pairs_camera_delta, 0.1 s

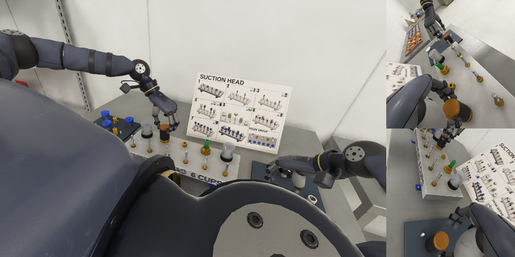R 255 172 514, -9 83 55, -52 -51 69, 48, tips 15 16 125, 24 78 126, 7 78 126, -10 41 66, -21 39 60. L -109 -2 665, -8 83 56, -93 -27 25, 30, tips 15 -24 124, 25 -68 125, 6 -69 125, -10 -43 56, -22 -42 51. Base. Camera 489, 8 -83 -55

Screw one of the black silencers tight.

R: position x=+0 y=+0 z=+0 thumb thumb_x=+0 thumb_y=+0 thumb_z=+0 middle middle_x=+0 middle_y=+0 middle_z=+0 ring ring_x=+0 ring_y=+0 ring_z=-1 little little_x=+0 little_y=+0 little_z=+0 | L: position x=+0 y=+0 z=+0 rotation rx=-2.3 ry=+22.9 rz=+15.3 grip=-15 thumb thumb_x=+1 thumb_y=-19 thumb_z=-5 index index_x=-2 index_y=+12 index_z=-3 middle middle_x=+0 middle_y=+10 middle_z=-3 ring ring_x=+0 ring_y=+1 ring_z=+0 little little_x=+1 little_y=+0 little_z=+0 | base forward=+0 left=+0 turn_left=+0.0
